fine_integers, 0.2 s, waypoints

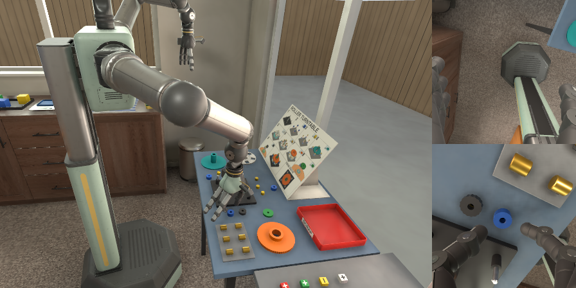R 403 -427 47, -1 -1 -100, -94 -33 1, 38, tips 0 -28 145, 23 103 129, 0 27 146, -23 103 129. L 420 269 416, 0 0 -100, 0 -100 0, 126, tips 0 76 145, 23 -74 147, 0 -74 147, -23 -74 147. Base. Camera 91 -1064 696, 31 82 -48, 94 -34 4
40315,-42678,4712,25570,-18085,-24,3761,0,-2846,14477,2303,10269,12915,0,2685,14633,-2303,10268,12916,42010,26860,41555,-31407,-13,36,12610,0,7573,14487,2303,-7403,14656,0,-7403,14656,-2303,-7403,14656,0,0,0

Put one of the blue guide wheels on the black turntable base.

40340,-42656,4314,25561,-18094,-28,3794,0,-2879,14457,2303,10299,12906,0,2672,14644,-2303,10299,12906,42077,26841,41533,-31412,-18,29,12610,0,7573,14486,2303,-7403,14656,0,-7403,14656,-2303,-7403,14656,50,2,9
